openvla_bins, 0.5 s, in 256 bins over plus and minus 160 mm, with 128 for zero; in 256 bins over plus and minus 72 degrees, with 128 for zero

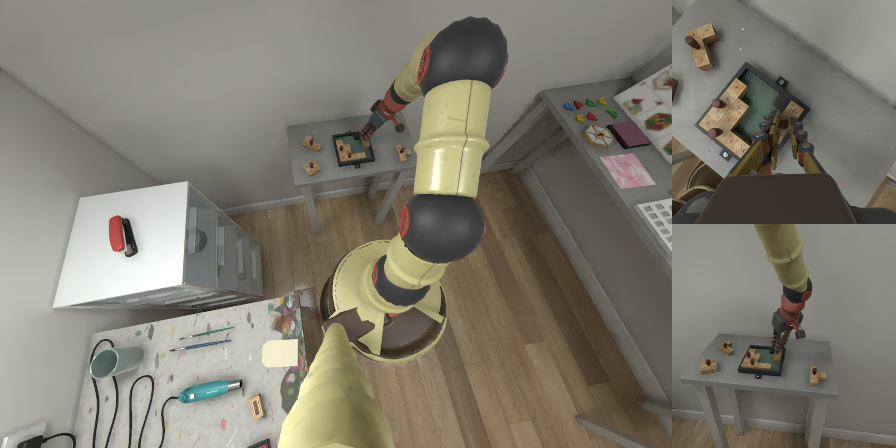R 130 -387 954, -29 9 95, 65 -72 27, 14. Camera 818, 0 -36 -93

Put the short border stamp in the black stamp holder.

128 128 135 128 128 128 0
